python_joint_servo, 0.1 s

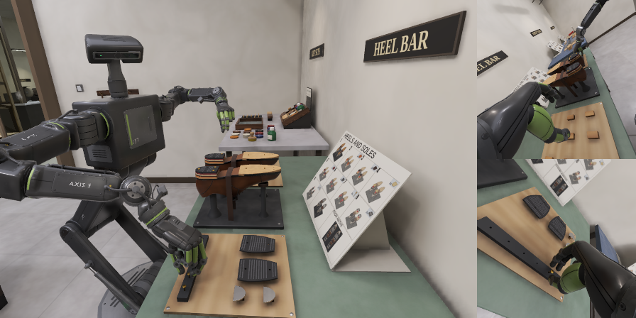R joints 86 77 -104 110 52 -45 34, 482 -380 846, 5 -19 -98, 97 23 0, 14, tips 15 32 124, 24 62 126, 6 61 125, -10 40 66, -22 39 60. L joints 74 111 -69 126 143 -52 -57, 314 317 1032, 19 -28 -94, -51 79 -34, 67, tips 15 -6 124, 24 -88 126, 7 -87 126, -10 -41 66, -22 -39 59. Torso joints 380. Base. Camera 771 -802 1285, -31 89 -32, 95 32 -4
right.servo_j([1.492, 1.338, -1.809, 1.913, 0.910, -0.778, 0.588])
right.gripper.move(0.014)
right.move_thumb(0.015, 0.032, 0.124)
right.move_index(0.024, 0.062, 0.126)
right.move_middle(0.006, 0.061, 0.125)
right.move_ring(-0.010, 0.040, 0.066)
right.move_little(-0.022, 0.039, 0.060)
left.servo_j([1.292, 1.939, -1.211, 2.192, 2.488, -0.905, -0.996])
left.gripper.move(0.067)
left.move_thumb(0.015, -0.006, 0.124)
left.move_index(0.024, -0.088, 0.126)
left.move_middle(0.007, -0.087, 0.126)
left.move_ring(-0.010, -0.041, 0.066)
left.move_little(-0.022, -0.039, 0.059)
torso.move(0.380)
base.move(0.000, 0.000, 0.000)

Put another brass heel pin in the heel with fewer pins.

right.servo_j([1.479, 1.333, -1.812, 1.907, 0.893, -0.767, 0.602])
right.move_thumb(0.015, 0.033, 0.124)
right.move_little(-0.021, 0.039, 0.059)
left.gripper.move(0.066)
left.move_thumb(0.015, -0.007, 0.124)
left.move_middle(0.007, -0.088, 0.126)
left.move_little(-0.021, -0.040, 0.059)
